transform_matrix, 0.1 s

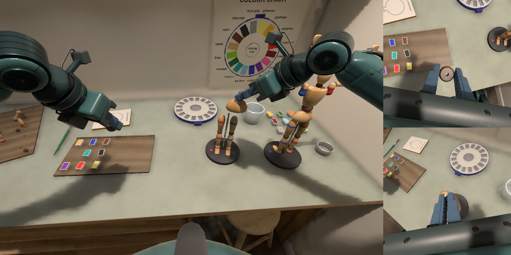R 530 -140 257, 48 52 -71, 73 -68 0, 4. L 437 197 236, 44 -16 -88, -34 -94 0, 28. Base. Head 0 41. Camera 113 0 506, 75 0 -66, 0 -100 0
right matrix: 0.486 0.729 0.482 0.530 0.514 -0.685 0.517 -0.140 0.707 -0.004 -0.707 0.257; gripper: 0.004
left matrix: 0.830 -0.337 0.445 0.437 -0.295 -0.941 -0.163 0.197 0.474 0.004 -0.881 0.236; gripper: 0.028
base: 0.000 0.000 0.000
head: -0.002 0.720

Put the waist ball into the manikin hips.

right matrix: 0.478 0.739 0.475 0.543 0.520 -0.674 0.525 -0.129 0.708 -0.004 -0.707 0.244; gripper: 0.000
left matrix: 0.830 -0.338 0.445 0.436 -0.295 -0.941 -0.164 0.197 0.474 0.004 -0.881 0.236; gripper: 0.000
